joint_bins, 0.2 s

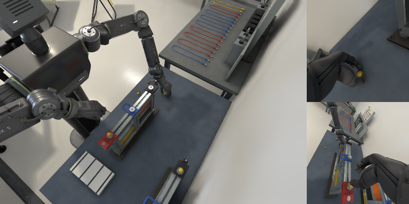R joints 139 51 -113 136 108 -46 24, 353 -61 392, 0 0 -100, 51 86 0, 26, tips 12 20 105, 20 58 105, 6 59 105, -9 34 55, -18 33 50. L joints 72 80 -120 104 14 -22 82, 420 409 15, 0 0 -100, -100 1 0, 25, tips 13 -20 105, 20 -58 106, 5 -58 106, -8 -33 56, -18 -33 50. Torso joints 722. Base. Camera 684 -175 965, -27 44 -86, 83 55 2

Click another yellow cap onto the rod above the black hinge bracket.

128 128 128 128 128 128 128 82 128 128 128 128 128 128 128 128 128 128 128 128 128 128 128 128 128 128 128 128 128 128 80 128 128 128 128 128 128 128 128 128 128 128 128 128 128 128 128 128 128 128
